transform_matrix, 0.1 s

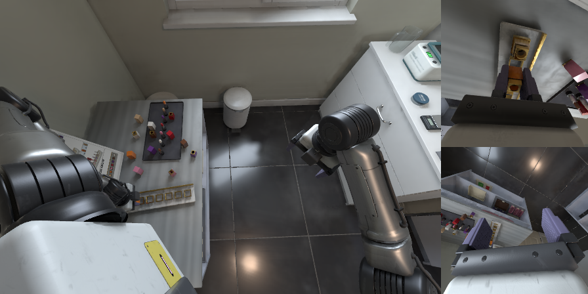R 492 18 382, 0 0 -100, 0 -100 0, 94. L -13 350 78, 0 0 -100, 51 86 0, 24. Base. Camera 198 44 857, 26 30 -92, 76 -65 0
right matrix: 1.000 0.000 0.000 0.492 0.000 -1.000 0.000 0.018 0.000 0.000 -1.000 0.382; gripper: 0.094
left matrix: -0.858 0.513 0.000 -0.013 0.513 0.858 -0.002 0.350 -0.001 -0.002 -1.000 0.078; gripper: 0.024
base: 0.000 0.000 0.000

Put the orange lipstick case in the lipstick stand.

right matrix: 1.000 0.000 0.000 0.493 0.000 -1.000 0.000 0.018 0.000 0.000 -1.000 0.382
left matrix: -0.855 0.519 -0.002 -0.014 0.519 0.855 -0.003 0.351 0.000 -0.003 -1.000 0.064; gripper: 0.014
